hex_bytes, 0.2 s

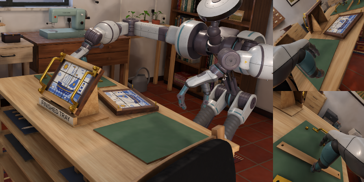R -305 656 2121, 0 100 0, -82 0 -57, 65, tips 21 -2 154, 21 111 155, 8 55 93. L 294 572 1539, 0 100 0, 100 0 4, 66, tips 21 -15 153, 30 -101 155, 5 -101 154. Base. Camera 693, 2 32 95, 100 -8 0

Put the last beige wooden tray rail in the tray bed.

80A7907ED80080080071B8008008008007AD7BD800800800800800800800800800724800800800800800800800800800800800800
